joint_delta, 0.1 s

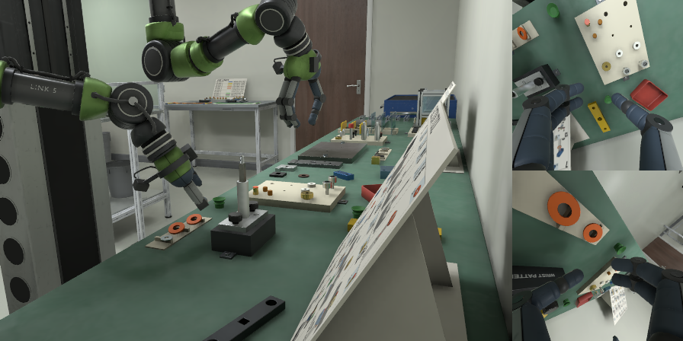R joints -44 -28 105 -16 -47 -72, 273 25 70, 4 70 -72, -72 51 46, 35, tips 0 -27 129, 12 25 130, -12 25 131. L joints -14 -5 116 -39 -96 -115, 443 198 212, 0 0 -100, 50 87 0, 40, tips 0 29 145, 12 -28 146, -12 -28 146. Torso joints 844. Base. Camera 711 -693 313, -39 89 -23, 92 39 -3

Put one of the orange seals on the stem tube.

R448521482439519344500t500500500i500499500m500500500 L500500500500500500501i500500500m500500500 B500500500
